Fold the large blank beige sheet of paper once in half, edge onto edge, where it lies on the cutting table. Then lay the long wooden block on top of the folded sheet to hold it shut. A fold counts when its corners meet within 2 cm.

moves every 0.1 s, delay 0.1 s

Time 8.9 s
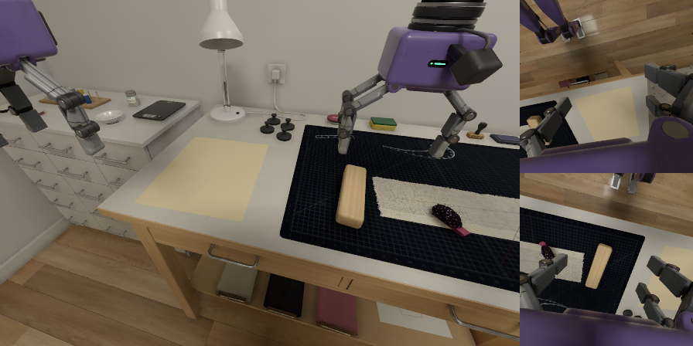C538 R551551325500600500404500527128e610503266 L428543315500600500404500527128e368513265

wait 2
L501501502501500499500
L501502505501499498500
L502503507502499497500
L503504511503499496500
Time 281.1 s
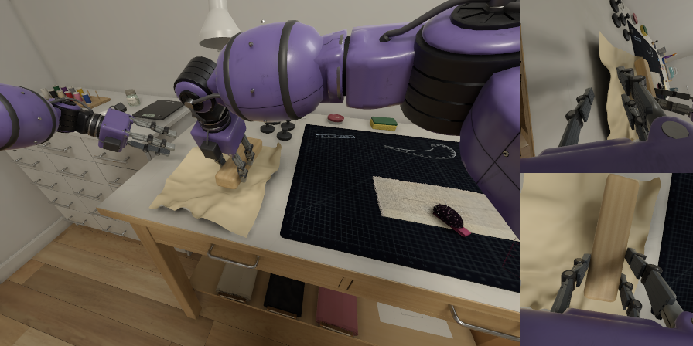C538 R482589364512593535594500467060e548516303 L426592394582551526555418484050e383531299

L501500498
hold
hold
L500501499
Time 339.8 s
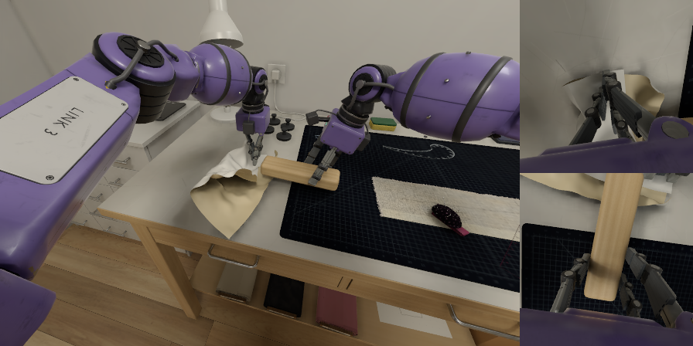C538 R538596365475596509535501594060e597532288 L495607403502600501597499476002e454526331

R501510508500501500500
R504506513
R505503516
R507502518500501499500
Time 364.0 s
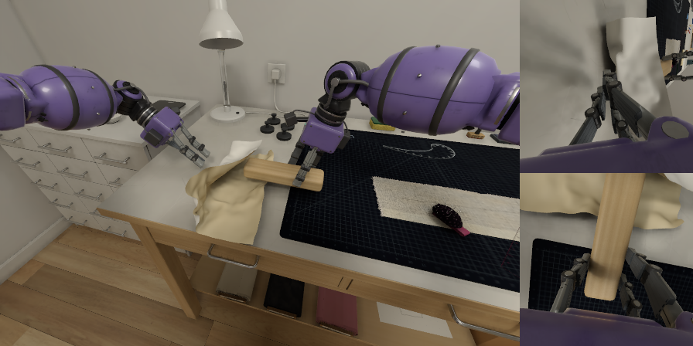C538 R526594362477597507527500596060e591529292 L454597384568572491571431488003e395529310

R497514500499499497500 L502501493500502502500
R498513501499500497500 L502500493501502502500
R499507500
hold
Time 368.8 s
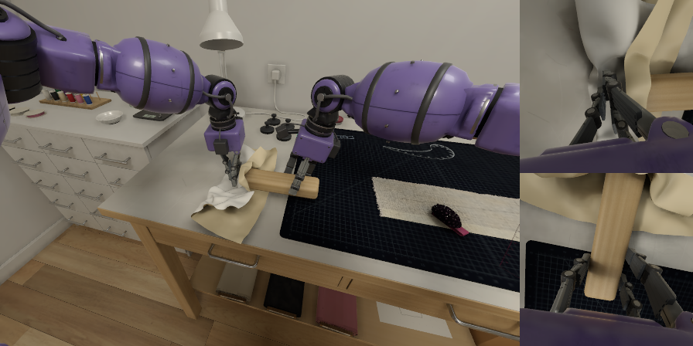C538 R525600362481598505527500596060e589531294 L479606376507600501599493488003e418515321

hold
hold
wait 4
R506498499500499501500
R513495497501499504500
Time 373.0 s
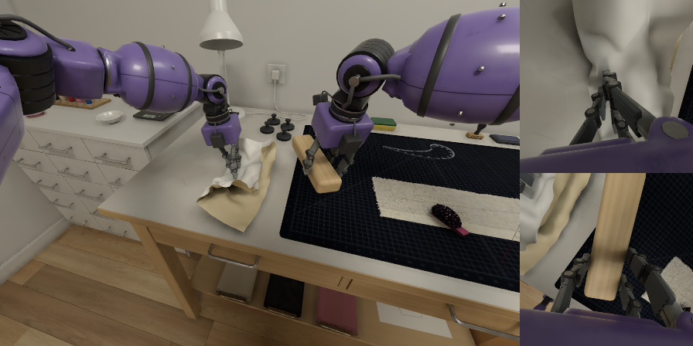C538 R534583358499597526600500506060e597515285 L479606385521598499597479488003e417520322

R463497513501521501500 L497506502499501488500
R463498512501513501500e463495520 L497506502499501488500
R462499512501507500500 L498505501499500488500
R461500512501503500500 L498505501498500488500
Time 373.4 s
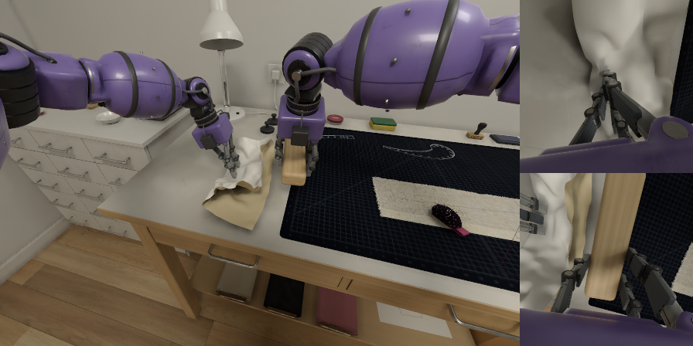C538 R517583363505596526599500483060e580514295 L478607385538592497592462488002e410525320

R461500511501502500500 L498504501499500490500
R462500511
R462499511501501500500
R462500511501502501500
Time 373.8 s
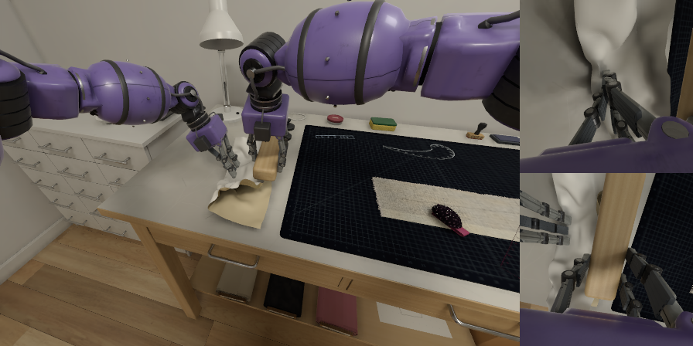C538 R501583368506597525598499480060e564516301 L477607385546589496588454488002e408527319

R471500509
R487500504
R499499501
R502499500501500500500
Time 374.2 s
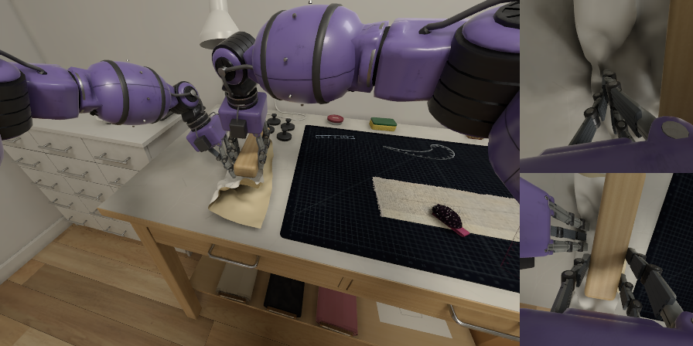C538 R493583370505596526598500479060e556517302 L477607385546589496588454488002e408527319

hold
R499500500501500499500
hold
hold
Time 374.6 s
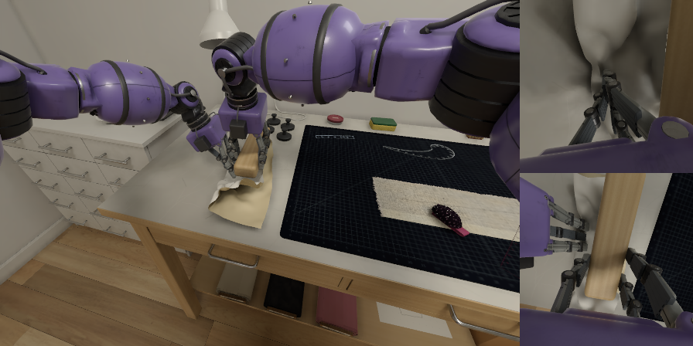C538 R493583370506596526598500479060e556517303 L477607385546589496588454488002e408527319

hold
hold
R503504499
R505509498501498500500
R506512497501497500500
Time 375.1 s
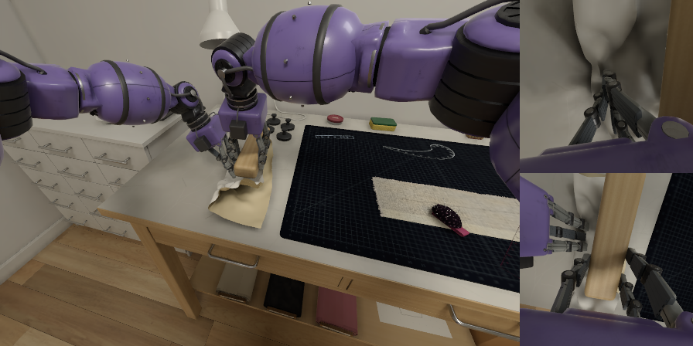C538 R494585370506596527598500479060e558517302 L477607385546589496588454488002e408527319

R505511496500497500500
R505510497500497500500
R504510498
R504511498500498499500
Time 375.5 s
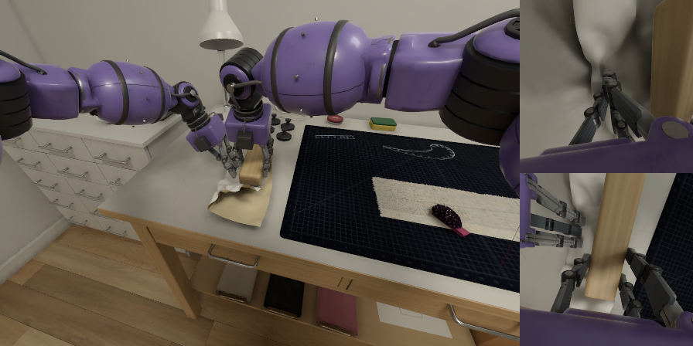C538 R496590368504596527599500484060e561520302 L477607385546589496588454488002e408527319

R503510497
R503510497501498500500
R504510498
R503506499500499500500
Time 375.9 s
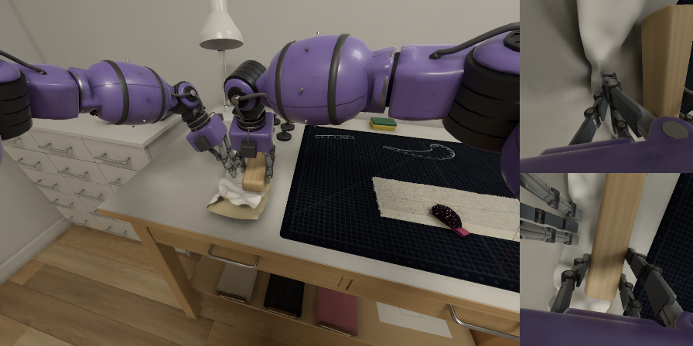C538 R497594367504596527599499487060e563522302 L477607385546589496588454488002e408527319

hold
hold
hold
hold
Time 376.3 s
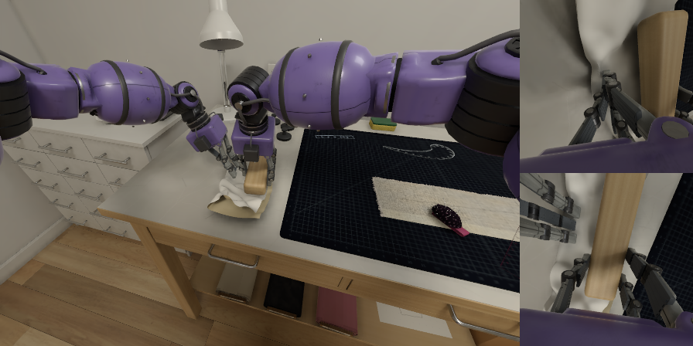C538 R498595367504596527599499487060e563522302 L477607385546589496588454488002e408527319

hold
R501503499e500497500
R502507499
R502508499
R502508499
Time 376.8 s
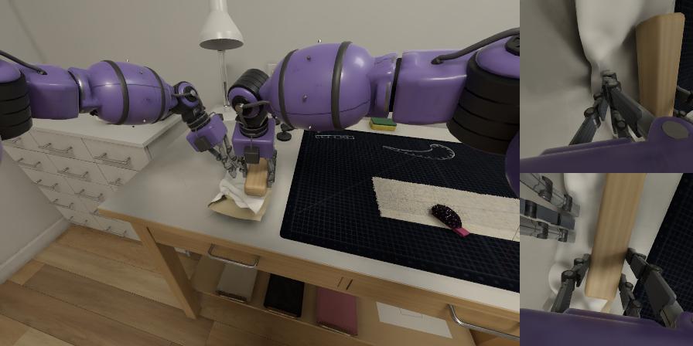C538 R498597366504596527599499487060e564522302 L477607385546589496588454488002e408527319

R501508498
R501508498
R501506499
R501506500
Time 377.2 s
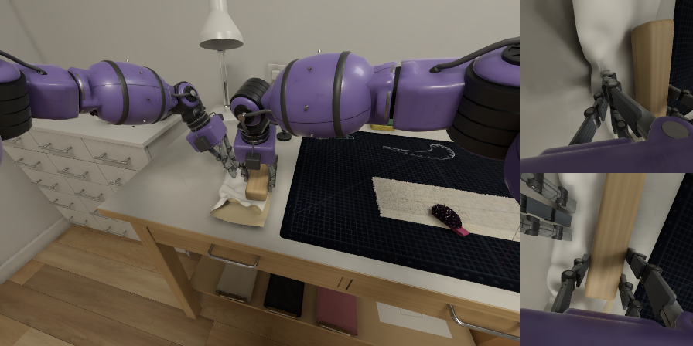C538 R499601366504596527599500487060e564524302 L477607385546589496588454488002e408527319

R501507500
R501507500
hold
hold
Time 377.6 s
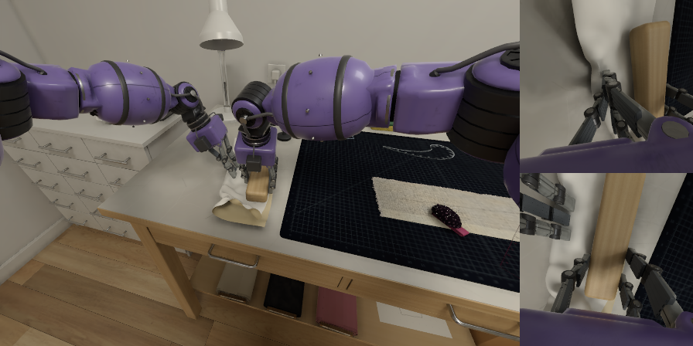C538 R499602366503596527599500487060e565524303 L477607386546589496588454488002e408527319

hold
hold
hold
L499497500500500501500
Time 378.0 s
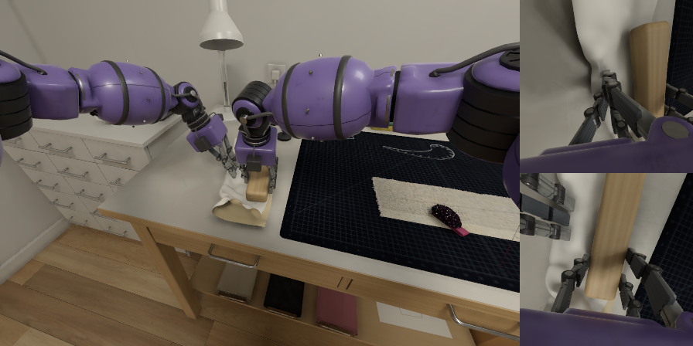C538 R499602366503596526599500487060e565524303 L477607386546589496588454488002e408527319

L498491501500500502500
L498485504501499502500
L498483507502499503500
L498481511503499503500
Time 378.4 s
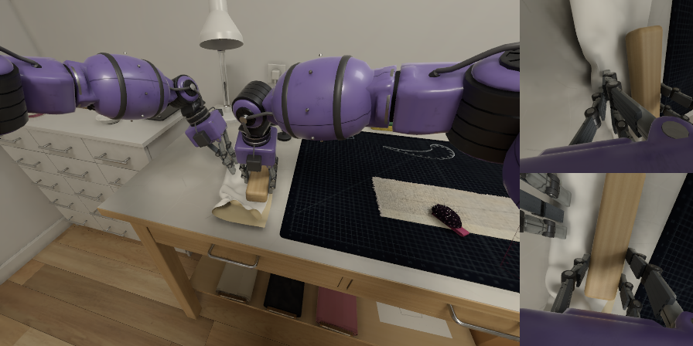C538 R499602366503596526599500487060e565524303 L477602387543590498590457488003e408524318

L499480515503499503500
L499478518504499504500
L500478519504499504500e513487504
L500478519504498504500e513488504
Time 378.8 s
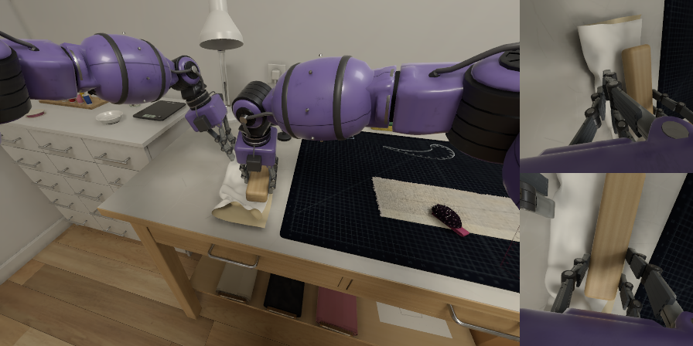C538 R499602366503596526599500487060e565524303 L476592394538592504592463487003e412520320

L500480518504498504500
L500488511
L500496505
hold
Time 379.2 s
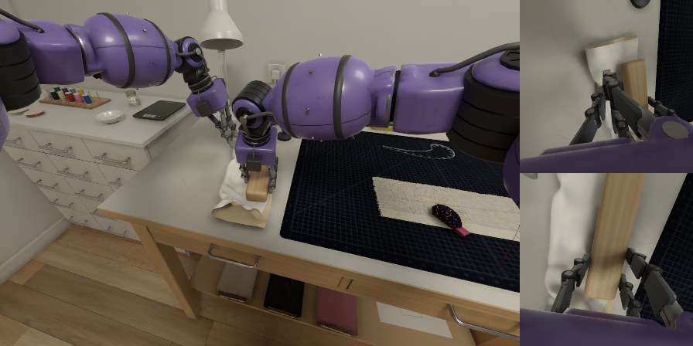C538 R499602366503596526599500487060e564524302 L476586399535594508593466487003e415517321

L500501500
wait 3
L500501501
hold
hold
L500501500
hold
L497500492499500500500
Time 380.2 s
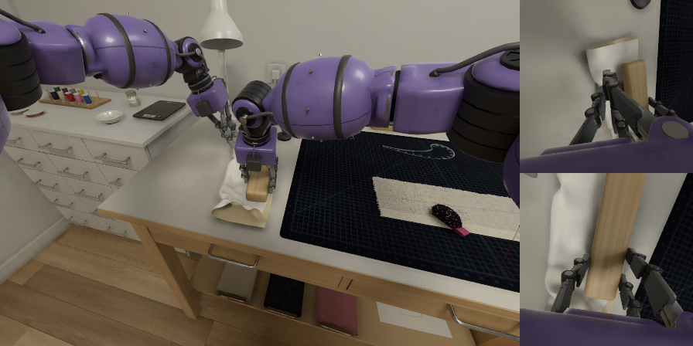C538 R499602366503596526599500487060e564524302 L476587399535593508593466487003e415518321

L492499476498501501500
L488498464497501501500
L487498460496501500500
L488499461496502500500
